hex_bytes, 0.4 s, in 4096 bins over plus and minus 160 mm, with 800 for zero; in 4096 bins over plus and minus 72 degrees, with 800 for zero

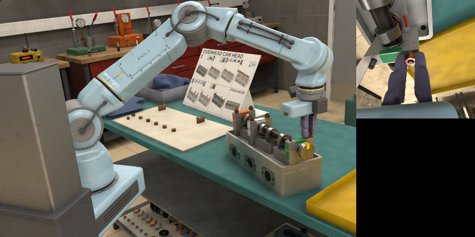R 314 369 911, 1 100 0, 92 0 39, 12. Base. Camera 535, -3 32 95, 100 9 0

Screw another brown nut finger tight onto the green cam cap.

7DB7F48018047FDAADFEF800800800
